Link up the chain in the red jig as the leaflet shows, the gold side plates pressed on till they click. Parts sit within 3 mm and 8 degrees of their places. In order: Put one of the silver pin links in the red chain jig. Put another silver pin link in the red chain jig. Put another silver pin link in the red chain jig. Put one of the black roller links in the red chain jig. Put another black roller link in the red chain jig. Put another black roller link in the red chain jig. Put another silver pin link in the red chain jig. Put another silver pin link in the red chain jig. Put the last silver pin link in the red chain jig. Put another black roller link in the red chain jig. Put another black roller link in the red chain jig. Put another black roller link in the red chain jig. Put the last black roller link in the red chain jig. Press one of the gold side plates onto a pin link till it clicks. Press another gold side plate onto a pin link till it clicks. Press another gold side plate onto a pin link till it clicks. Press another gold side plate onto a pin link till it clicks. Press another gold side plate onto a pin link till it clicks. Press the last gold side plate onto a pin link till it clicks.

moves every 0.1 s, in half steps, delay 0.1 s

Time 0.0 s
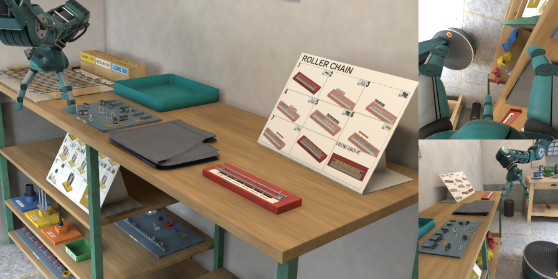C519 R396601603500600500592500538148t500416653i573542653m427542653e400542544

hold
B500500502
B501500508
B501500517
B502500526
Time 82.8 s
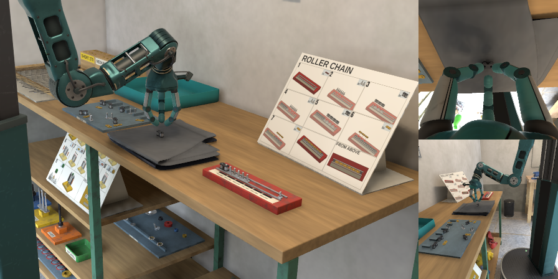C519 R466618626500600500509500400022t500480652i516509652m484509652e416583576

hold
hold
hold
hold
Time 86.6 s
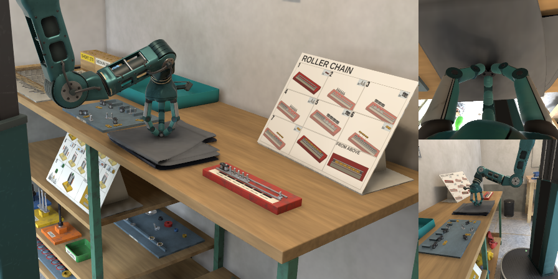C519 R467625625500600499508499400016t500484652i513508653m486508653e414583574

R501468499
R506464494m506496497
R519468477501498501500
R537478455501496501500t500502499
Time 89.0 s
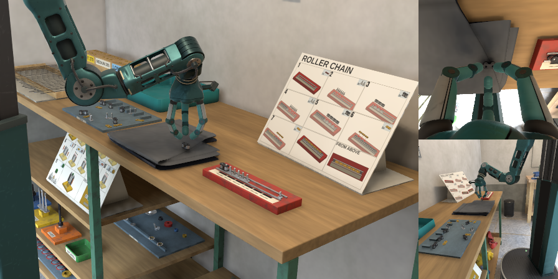C519 R486619601500600500511500401025t500479652i518510653m483510652e426580571

hold
hold
hold
hold
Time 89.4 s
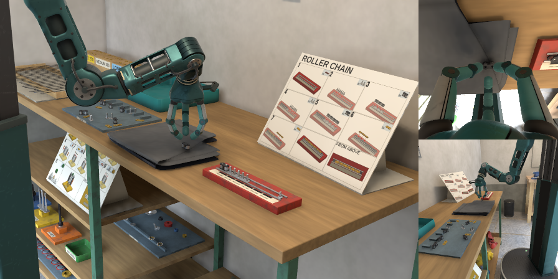C519 R486619601500600500511500401025t500479652i518510653m483510652e426580571

hold
R503514500500496500500
R504528501500494500500
R503530503
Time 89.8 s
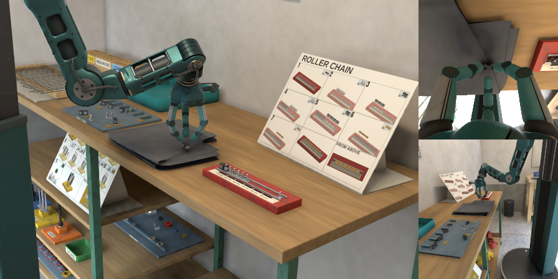C519 R487621601500600500513500401025t500479652i518510653m483510652e426580571

R500522503
R500514500
hold
R500502500
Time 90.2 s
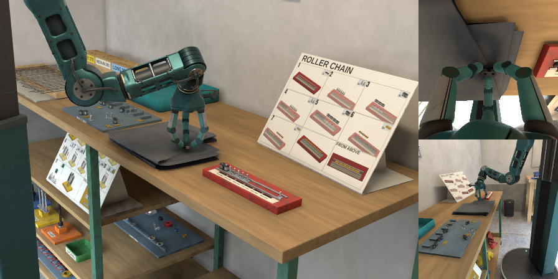C519 R487626602500600500514500401025t500479652i518510653m482510652e426580571

hold
Rt500505500i495497500m504498500
hold
Rt500505500
Rt500505500i495497500m504498500
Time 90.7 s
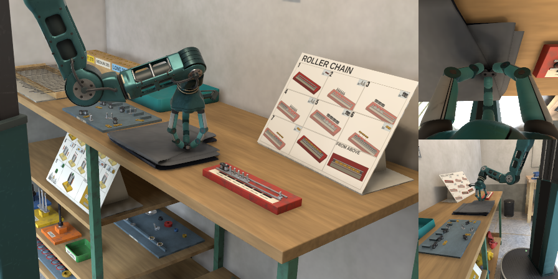C519 R487626602500600500514500401019t500483653i515509653m485509652e426580571

Rt500501500i498499499m501500500
Rt500502499i495497498m504498498
Ri496498497
hold
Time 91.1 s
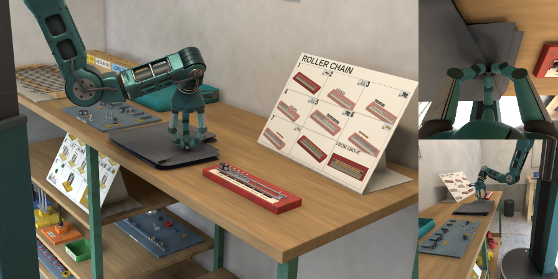C519 R487626602500600500514500401016t500485653i513508653m485509653e426580571

Rt500502499
hold
Ri497499499
R500494500t500503498i496498498m506496497
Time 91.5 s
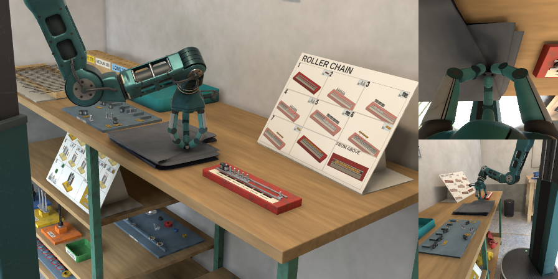C519 R487626602500600500514500401015t500485652i513507652m485509653e426580571

R499486499i495498498
R501474499i495498498
R503466497i495498498
R511464488500498500500t500501500i496499499m505497498
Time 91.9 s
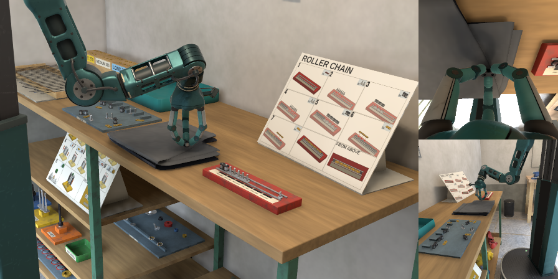C519 R487623601500600500514500401014t500486651i513507652m485508652e426580571

R525472471i496499499
R543482452499498501500i496499499
R556492435499496501500i496499498m505497497
R565498426500496500500
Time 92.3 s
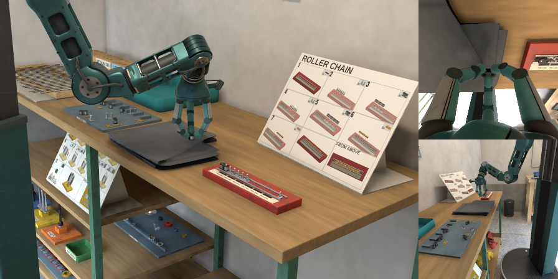C519 R492617596500600500515500401015t500485652i513507653m485509653e432578570

R567502423500496500500
R567504423500496500500
R567508423500496500500
R562512429500496500500t500503499i495499498m506496497
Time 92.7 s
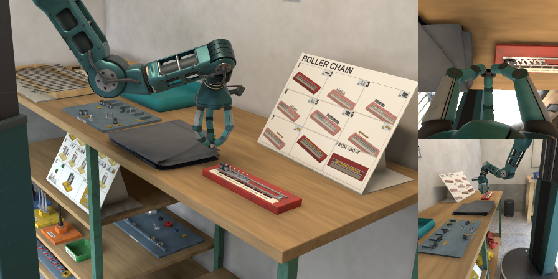C519 R506617580499600500518500402015t500485652i513507652m485508652e444572564

R552516439499496499500i495499498
R538516454i495499498
R523514470i495499498
R511508486i495499498
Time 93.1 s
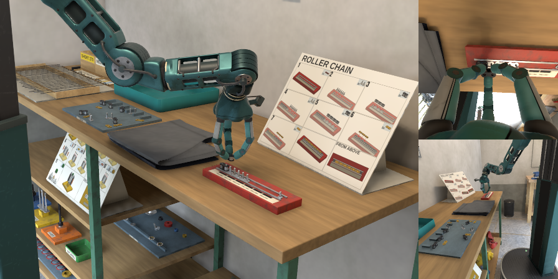C519 R517620567499600500521501402014t500486652i513507652m485508652e455564558

R504504496t500502499i496499498m505497498
Rt500501499i496500498
Ri496500499
Ri496500499
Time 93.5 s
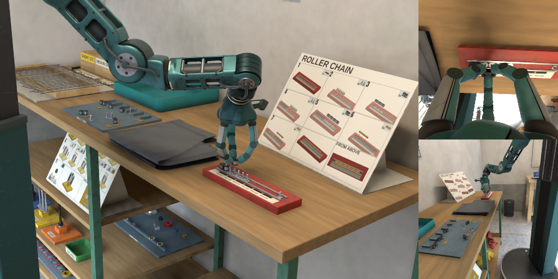C519 R518622565500600500521500402015t500485652i513507652m485509652e457562557

Ri497500499m506496497
Ri496500498
Ri496500498
Ri496500499m505497498
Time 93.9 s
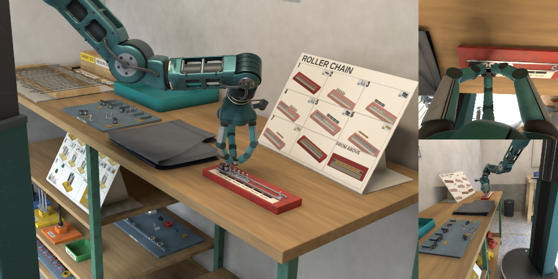C519 R519622565500600500521500402015t500485652i513507652m485508652e457562557

Ri496500499
Ri496500499
R500502500i496500499
R500508500i496500499
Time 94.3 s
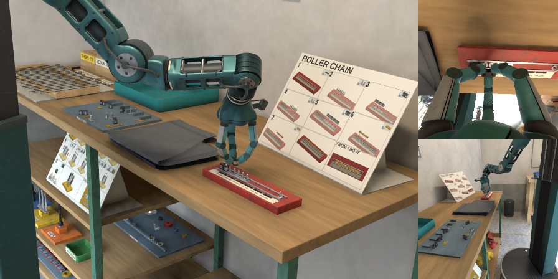C519 R518622565500600500521500402015t500485652i513507652m485508652e457562557

R500510500i496500499
R500510500i496500499
R501506501i496500499
R503504503t500501500i496500499
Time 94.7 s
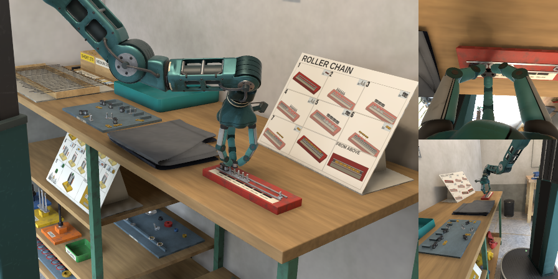C519 R518624565500600500521500402015t500485652i513508653m485508652e457562557

Ri496500498m504497498
R499502501i497500498
R494502500i497500499
R494502497i497500499m504497498
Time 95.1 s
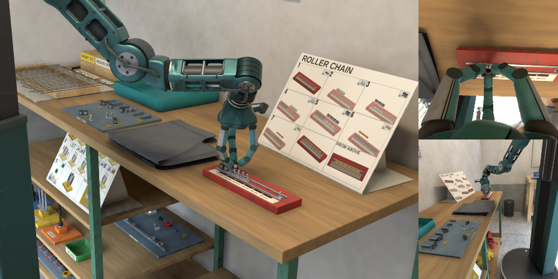C519 R519624566500600500521500402015t500485652i513507652m485508652e457562558

Ri497500499m504497498
R501502496i496500499
R503502497i496500499
R504502498i497500499
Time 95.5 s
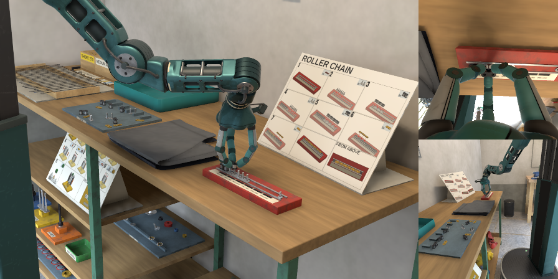C519 R518624565500600500521500402015t500485652i513508653m485508652e457562557

R503500503i497500498
R500500503i497500498
Ri497500499
Ri497500499
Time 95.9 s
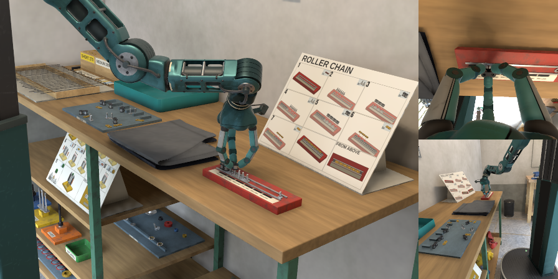C519 R519625565500600500521500402015t500485652i513508652m485508652e457562557

Ri497500499
Ri497500499
Ri497500499
Ri497500499
Ri497500499
Ri497500499
Ri497500499
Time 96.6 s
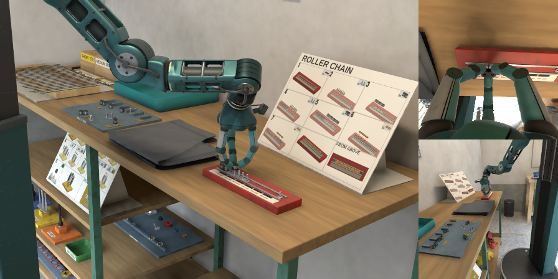C519 R519625565500600500521500402015t500485652i513508652m485508652e457562557

R499504501500502500500i497500499
R499514501500506500500i497500499
R500518500500506500500i497500499
R500514500500504500500i497500499
R501508501i497500499
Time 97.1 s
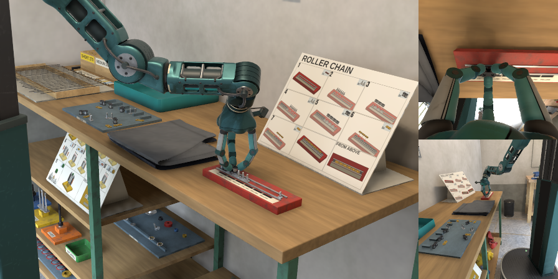C519 R518627566500600500518500402015t500485652i513508652m485508652e457562557

Ri497500499
R499502499i497500499
R497502497i497500499
R496502496i497500499
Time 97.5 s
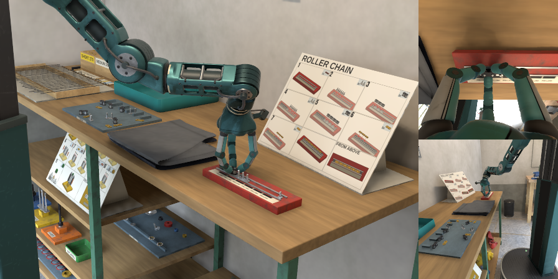C519 R519628566500600500517500401015t500485652i513508652m485508652e457562557

Ri497500499
R500500500i497500499
R501500501i497500499
R503500503i497500499
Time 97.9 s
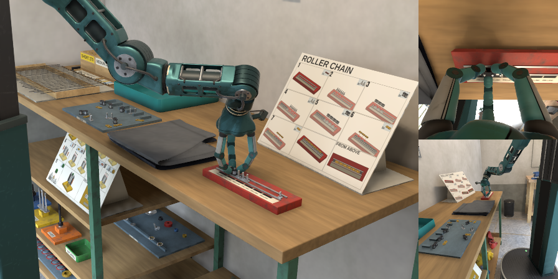C519 R518628565500600500517500401015t500485652i513508652m485508652e456563557

Ri497500499
Ri498500500m502499499
Rt500499500i499500500m501500500
Ri501501500m499500500
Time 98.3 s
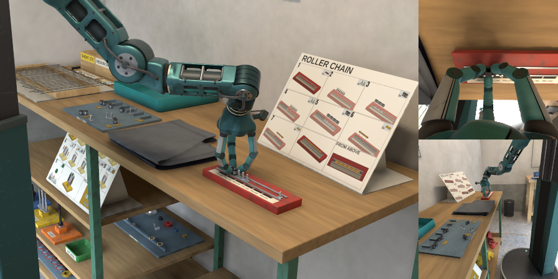C519 R519628565500600500517500401017t500484652i513508653m485509653e457562557

Rt500498500i502501500m499501500
Rt500497500i503502500m498501500
Rt500497500i503502500m497501500
Rt500497500
Rt500497500i502501500
Ri502501500
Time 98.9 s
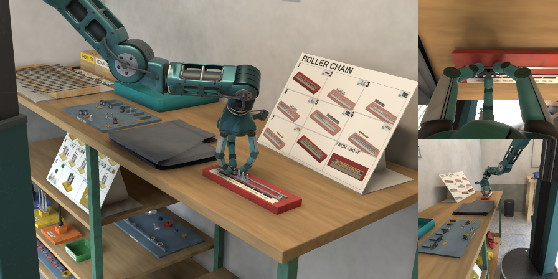C519 R519628566500600500517500401024t500481652i517510653m482510653e457562557

hold
R500492500
R500478500
R500462500
R500452500
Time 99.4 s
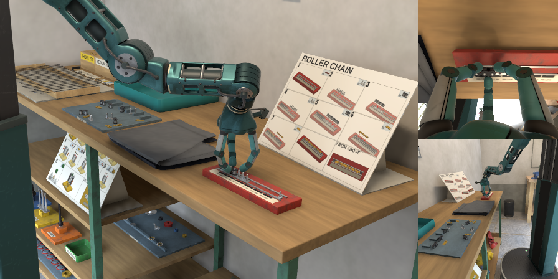C519 R519626565500600500517500401026t500479652i518511653m482511653e457562557

R499460501
R499480501
hold
R500500500
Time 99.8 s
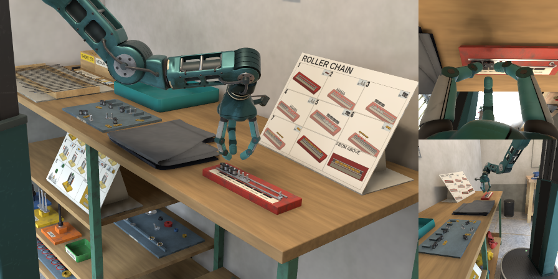C519 R519619566500600500517500401026t500479652i518511653m482511653e456563557

hold
hold
R489496526500494500500
R477492556500490500500
R464492584500486500500
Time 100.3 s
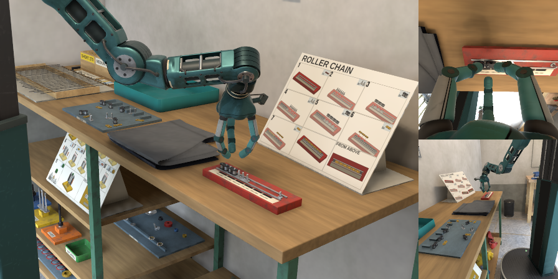C519 R517618569500600500520500402026t500479652i518511653m482511653e456563558

R457494600500484500500
R453496607500482500500
R452498606500484500500
R450500604501484501500
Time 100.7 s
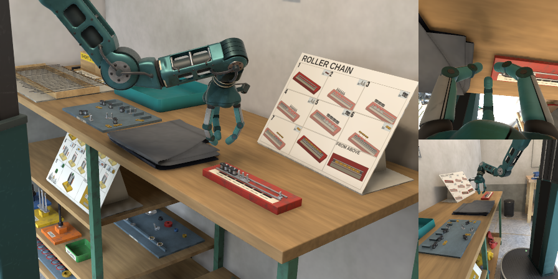C519 R508617590500600500531499405026t500479652i518511653m482511653e449569567

R450500602501484501500
R449500600500482500500
R444502599500482500500
R441502596501484501500
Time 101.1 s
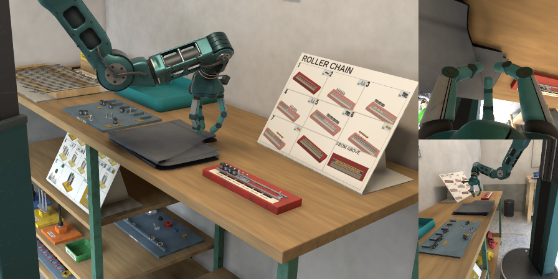C519 R497617611500600499542499409026t500479652i518511653m482511653e443572577

R441502593503484500500
R439502591503484500500
R436502588501484501500
R433502585500484500500
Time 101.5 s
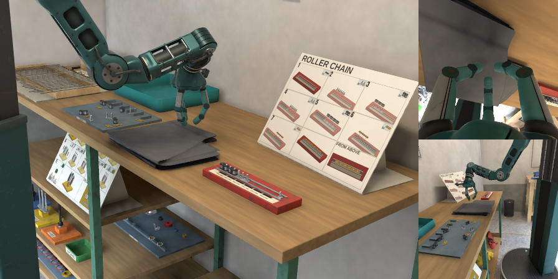C519 R485618630500600500552500415026t500479652i518511653m482511653e438574584

R427504582500484500500
R424504580501484501500
R423504575501482501500
R420502573501482501500
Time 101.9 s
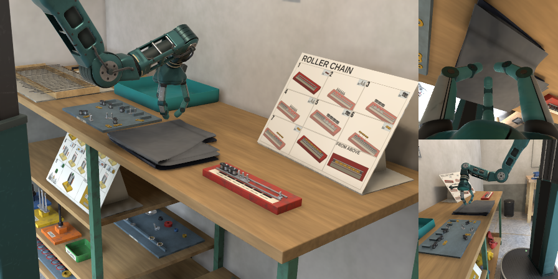C519 R469618648500600499562500422026t500479652i518511653m482511653e432574591

R417502570501484501500
R414504567503484500500
R411506564501484499500
R408506562500484500500
